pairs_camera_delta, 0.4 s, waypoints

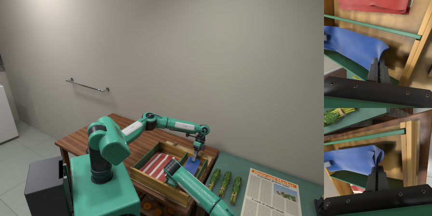R 98 422 1072, 22 60 77, -46 76 -47, 3. L 215 345 1252, -31 95 -6, 40 19 90, 3. Base. Camera 912, 5 -91 -41

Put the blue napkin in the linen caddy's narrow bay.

R: position x=-1 y=+22 z=+11 rotation rx=-4.8 ry=-1.3 rz=+2.3 grip=-1 | L: position x=-2 y=+23 z=+9 rotation rx=+5.2 ry=+1.6 rz=-2.9 grip=-1 | base forward=+0 left=+0 turn_left=+0.0
